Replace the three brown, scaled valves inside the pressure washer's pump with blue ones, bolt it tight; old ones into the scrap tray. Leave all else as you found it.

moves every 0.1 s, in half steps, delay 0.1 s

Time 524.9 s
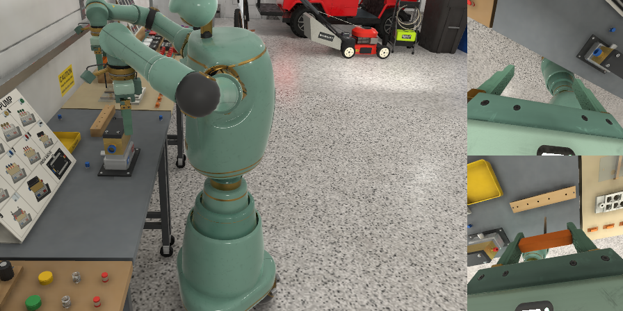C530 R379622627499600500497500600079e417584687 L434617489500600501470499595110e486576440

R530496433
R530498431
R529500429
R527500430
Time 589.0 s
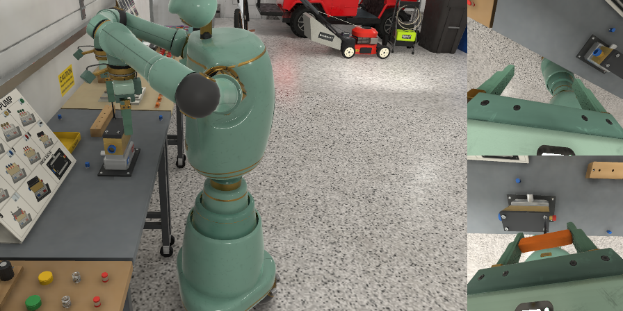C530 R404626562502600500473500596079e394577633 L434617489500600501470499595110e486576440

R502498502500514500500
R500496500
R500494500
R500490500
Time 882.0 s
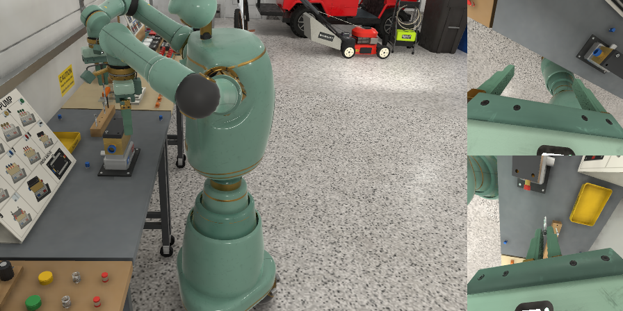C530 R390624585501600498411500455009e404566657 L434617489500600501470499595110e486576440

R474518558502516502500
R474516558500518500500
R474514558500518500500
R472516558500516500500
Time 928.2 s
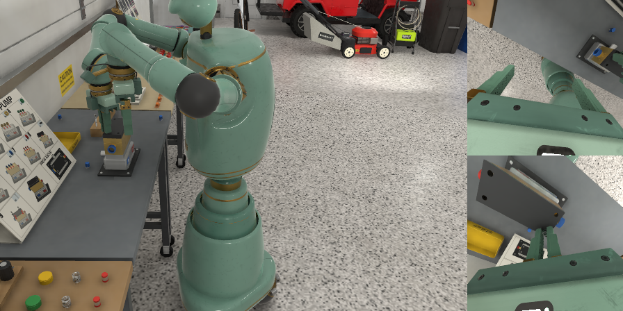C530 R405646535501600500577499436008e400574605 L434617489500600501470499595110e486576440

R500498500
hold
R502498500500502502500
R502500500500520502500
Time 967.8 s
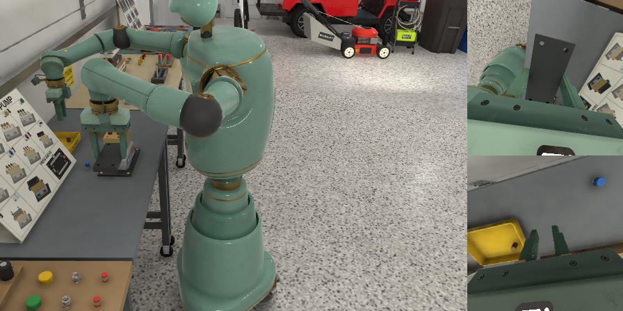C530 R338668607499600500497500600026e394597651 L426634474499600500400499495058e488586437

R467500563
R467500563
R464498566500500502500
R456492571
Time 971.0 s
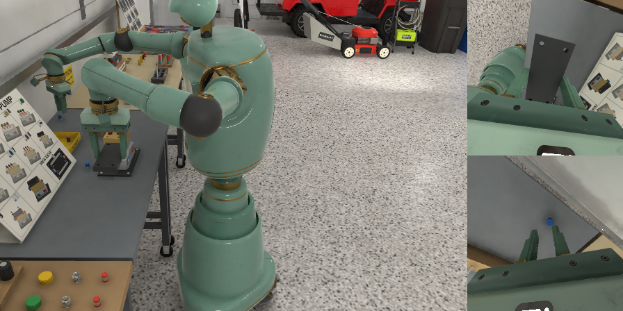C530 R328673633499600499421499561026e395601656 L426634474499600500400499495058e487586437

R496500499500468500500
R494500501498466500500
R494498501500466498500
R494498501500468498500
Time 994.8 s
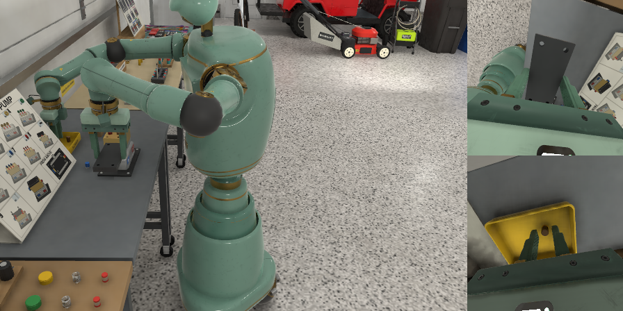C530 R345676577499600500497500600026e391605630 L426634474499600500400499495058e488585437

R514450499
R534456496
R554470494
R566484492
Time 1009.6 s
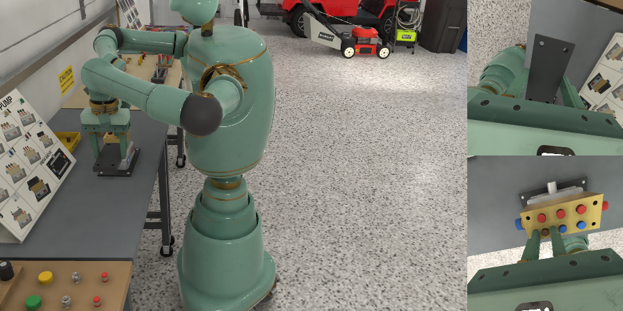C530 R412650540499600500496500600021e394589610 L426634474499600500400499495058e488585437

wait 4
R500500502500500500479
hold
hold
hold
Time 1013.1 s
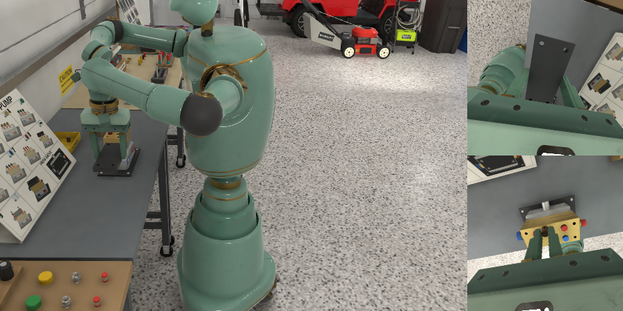C530 R400642547500600500497500600012e394584618 L426634474499600500400499495058e488585437

R437508534
R441516532
R442524529
R442528529
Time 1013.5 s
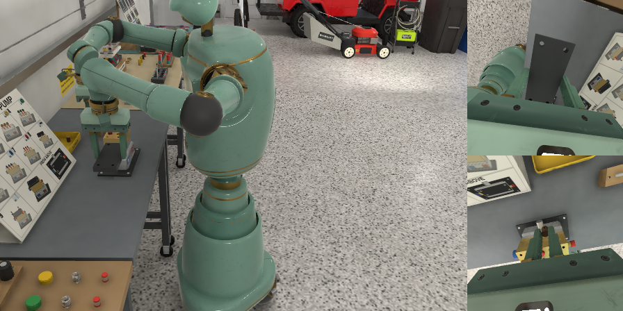C530 R386645555500600500497500600012e393585626 L426634474499600500400499495058e488585437

R444530529
R445532531
R445534531
R447534530
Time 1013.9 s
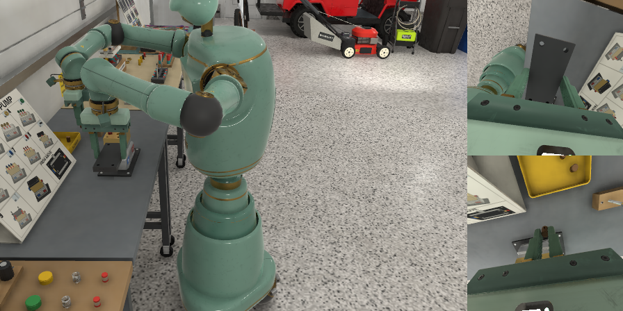C530 R374652561500600500497500600012e392588630 L426634474499600500400499495058e488585437

R447532530
R445532531
R444534529498500502500
R450538528
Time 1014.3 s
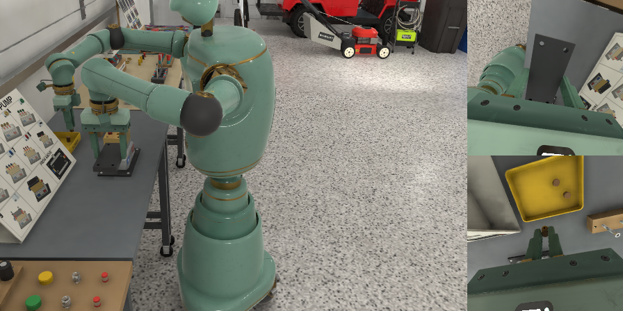C530 R361660568500600500497500600012e391593632 L426634474499600500400499495058e488585437

R457540522
R474550515
R489556506
R496544503
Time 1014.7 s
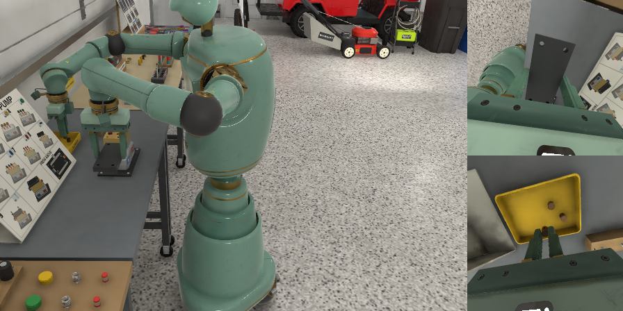C530 R354671572499600500497500600012e391599632 L426634474499600500400499495058e488585437

R500528502
R500512500
hold
hold
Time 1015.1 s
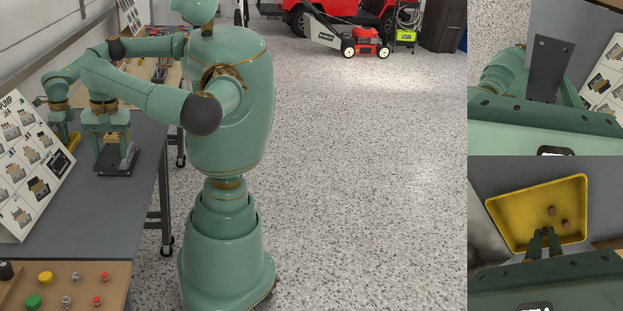C530 R353676572499600500497500600012e391603631 L426634474499600500400499495058e488585437

R502498502
hold
hold
R500502500
hold
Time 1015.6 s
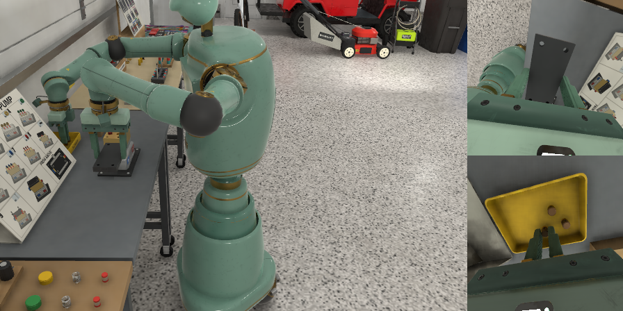C530 R353676572499600500497500600012e391603632 L426634474499600500400499495058e488585437

R500504502
hold
R500502502
R500502502
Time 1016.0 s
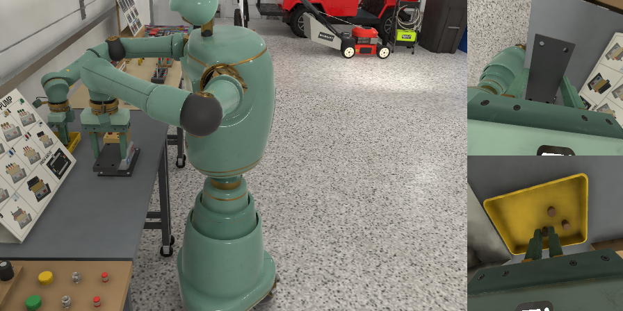C530 R353677572499600500497500600012e391604631 L426634474499600500400499495058e488585437

R500502502
R500502502
R502502502
R502504502
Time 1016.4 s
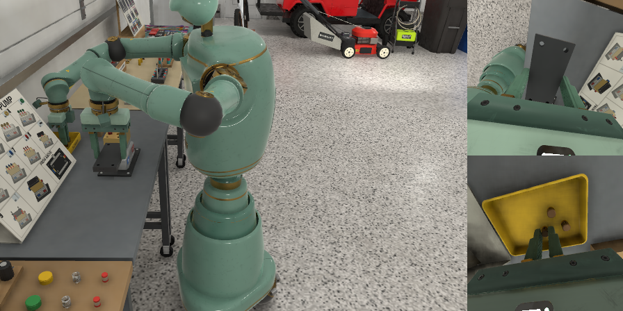C530 R353678572499600500497500600012e391604632 L426634474499600500400499495058e488585437

R500498500
hold
hold
R502500502
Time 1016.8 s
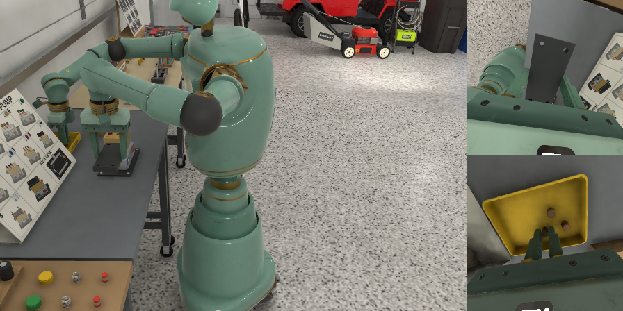C530 R353677572499600500497500600012e391604631 L426634474499600500400499495058e488585437

hold
hold
R502498500500500500515
R502498500500500500514
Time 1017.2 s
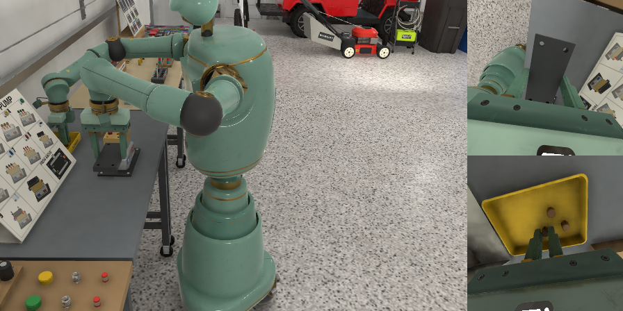C530 R353678572499600500497500600012e391604632 L426634474499600500400499495058e488585437

hold
hold
R500500502
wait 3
R500496500
R502490500
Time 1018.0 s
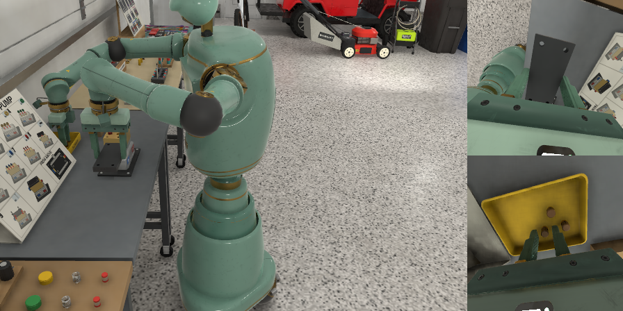C530 R353678573499600500497500600026e391604632 L426634474499600500400499495058e488585437

R502486500e504488497 L500500500e500492500
R500480500e507482495 Le502484502
R502476500e507476495 L502498502e502482502
R504474501e507474495 Le502482502
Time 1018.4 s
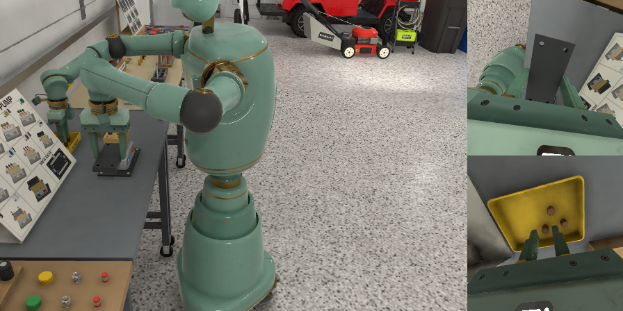C530 R353674572499600500497500600026e392602631 L426634474499600500400499495058e488583437

R500468502e509470494 Le502478502
R500464500e511466494 Le502472502
R502462500e511464492 Le503472504
R502460502e511460494 Le501472504
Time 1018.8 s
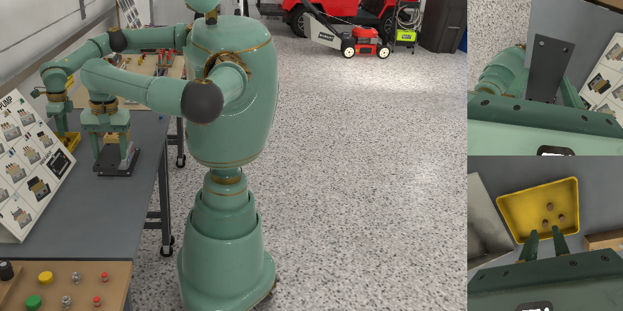C530 R353667572499600500497500600026e394595630 L426634474499600500400499495058e488579438

R502458502e511458494 Le501470504
R500458500e511460492 Le501468504
R500458500e509460492 Le501470504
R500458502e509460494 Le500476502
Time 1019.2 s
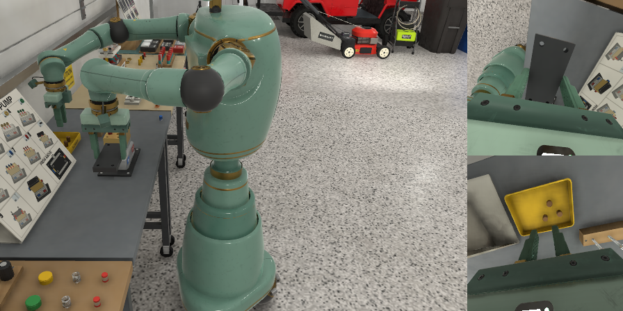C530 R353658572499600500497500600026e396586628 L426634474499600500400499495058e488572438

R500458500e509460494 Le498474502
R502460500e509464492 Le498472502
R502464500e509466492 Le499472504
R500468502e509466492 Le497472505
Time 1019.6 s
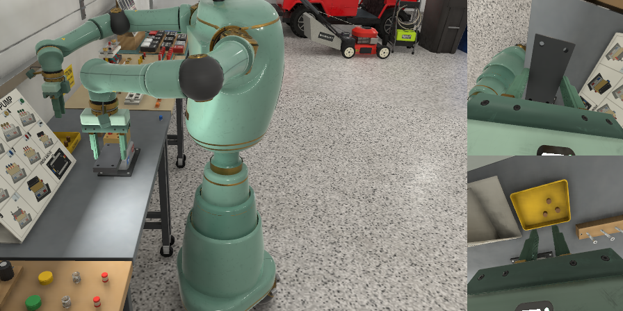C530 R353649572499600500497500600026e398577627 L426634474499600500400499495058e487566439

R502474502e507472493 L502496500e498476502
R500478500e505476495 Le498482502
R500482500e503482495 L502496502e498488502
R500486500e502488498 Le498492502
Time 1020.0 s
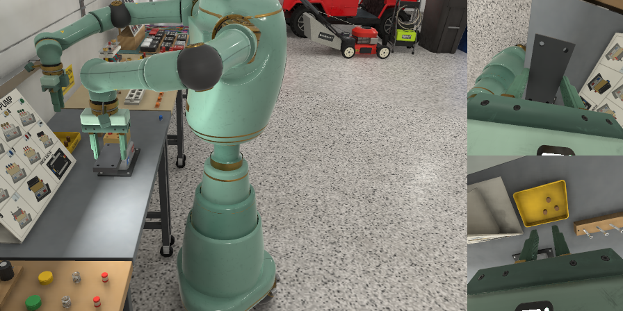C530 R353644572499600500497500600026e400571625 L426635474499600500400499495058e487561440

Re502492498
R502498502
hold
hold
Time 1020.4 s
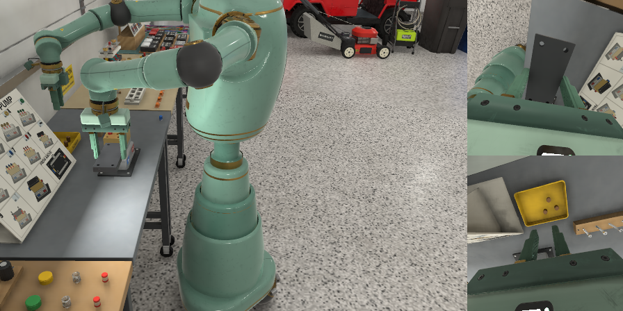C530 R353643572499600500497500600026e400569625 L426634474499600500400499495058e486560440

hold
R510498508
R521500516
R536502528
R549502535
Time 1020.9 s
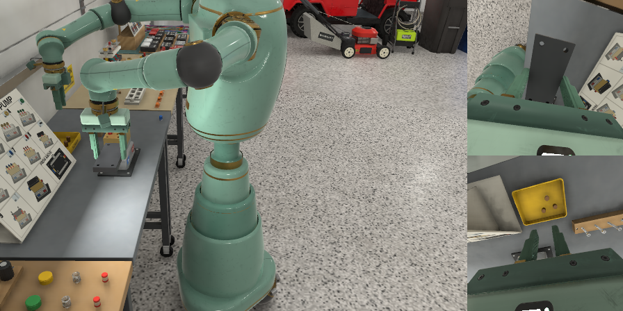C530 R355643574499600500497500600026e400569628 L426634474499600500400499495058e487560440

R558504540
R563506543
R563506543
R563506545
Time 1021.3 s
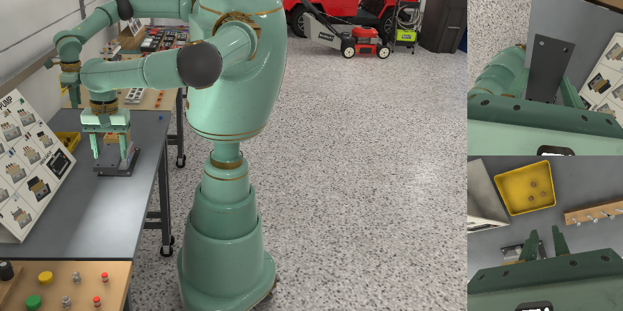C530 R367644582498600500497500600026e400567643 L426634474499600500400499495058e487560440

R563506545502500498500
R563506545
R563508545
R563510545
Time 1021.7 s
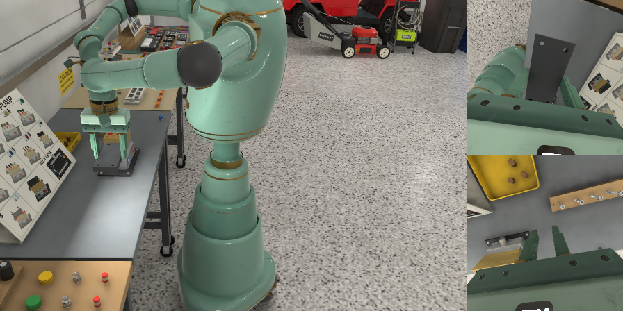C530 R381645592498600500497500600026e403566656 L426634474499600500400499495058e487560440

R560512546
R556514546
R550520550
R548524552
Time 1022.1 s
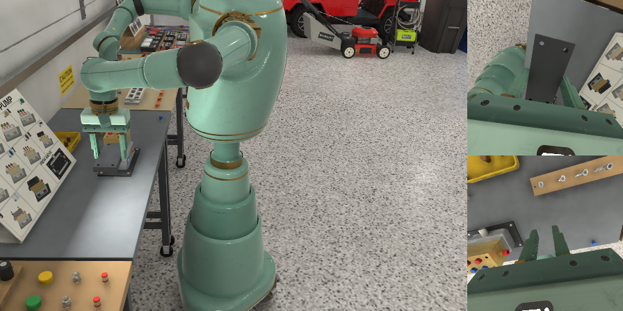C530 R394648602498600500497500600026e408567668 L426634474499600500400499495058e487560440

R549524554
R547524554
R547526552
R547526552
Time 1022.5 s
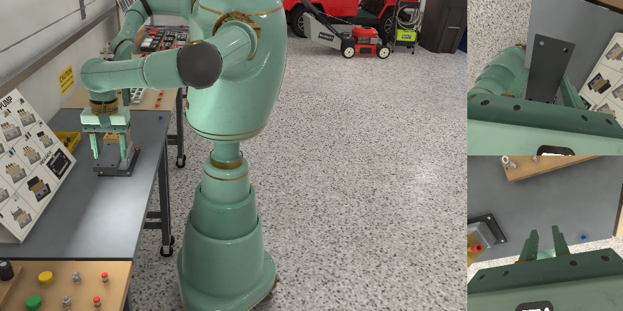C530 R404654613499600500497500600026e415570679 L426634474499600500400499495058e487560440

R545524553
R545526553
R543526555
R545528557
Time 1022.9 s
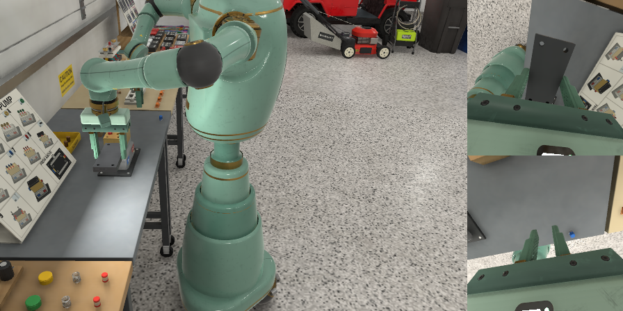C530 R414659625499600500497500600026e424572689 L426634474499600500400499495058e487560440

R545528553
R544530549
R542536541
R537540532
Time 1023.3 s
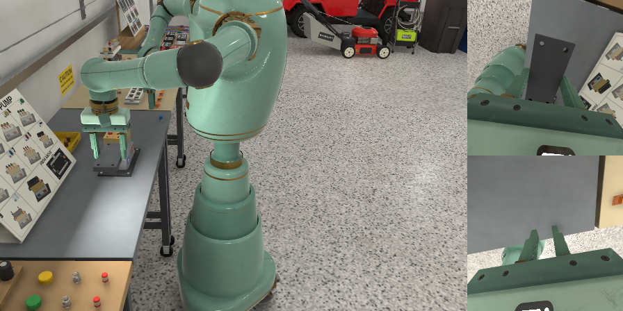C530 R424666636499600500497500600026e435573697 L426634474499600500400499495058e487560440

R528534519
R518524509
R509512502
hold
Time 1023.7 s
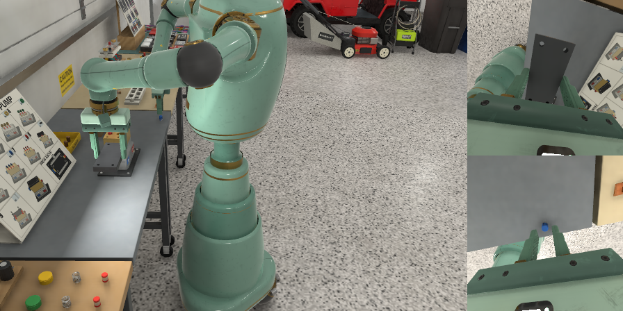C530 R430673641499600500497500600026e438576699 L426634474499600500400499495058e487560440

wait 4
R498500500
hold
hold
hold
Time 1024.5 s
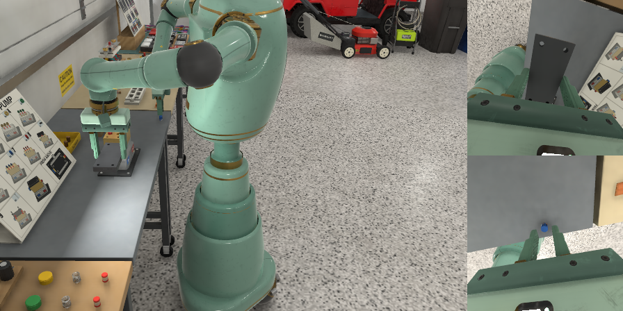C530 R430674641499600500497500600026e438576699 L426634474499600500400499495058e487560440

R500500500500500500503
R500506498
R500510498500498500495
R500510498
R502510498
